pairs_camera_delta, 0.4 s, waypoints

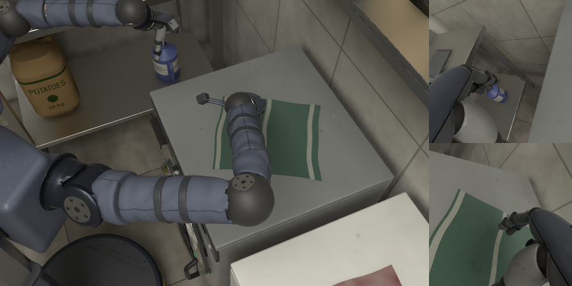R 83 -64 1248, 2 55 84, 31 -80 52, 92, tips 15 -7 124, 24 101 125, 6 100 125, -10 40 67, -21 39 60. L -140 -287 1259, 2 55 84, -39 77 -50, 96, tips 15 12 123, 21 -106 124, 4 -106 125, -13 -107 122, -28 -104 102. Camera 1136, -2 -55 -84

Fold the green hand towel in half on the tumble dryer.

R: position x=-10 y=-38 z=+85 rotation rx=+0.2 ry=-2.5 rz=-3.8 grip=+1 thumb thumb_x=+0 thumb_y=-1 thumb_z=+0 index index_x=+0 index_y=+0 index_z=+0 middle middle_x=+0 middle_y=+0 middle_z=+0 ring ring_x=+0 ring_y=+0 ring_z=+0 little little_x=+1 little_y=+0 little_z=+0 | L: position x=-1 y=-1 z=+1 rotation rx=-0.1 ry=+0.0 rz=-0.1
